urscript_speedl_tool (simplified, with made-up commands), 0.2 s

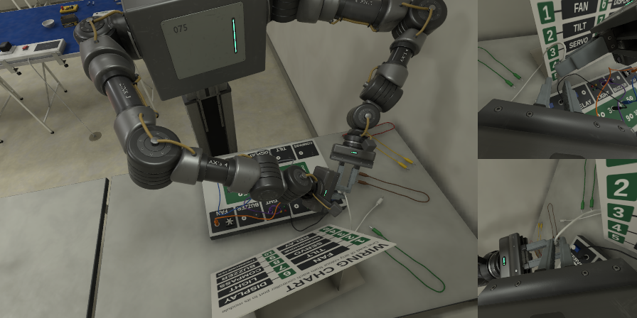R 251 643 318, 79 59 18, -33 65 -68, 11. L 264 664 346, -26 64 -72, -94 0 34, 22. Base. Camera 831, -5 82 57, 100 6 0

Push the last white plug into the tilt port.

right: speedl(in_tool([0.000, 0.000, 0.000, 0.00, 0.00, 0.00]), a=5)
right: rq_move(255)
left: speedl(in_tool([-0.005, -0.005, -0.032, -0.01, -0.03, 0.01]), a=5)
left: rq_move(204)
set_base([0.000, 0.000, 0.00])
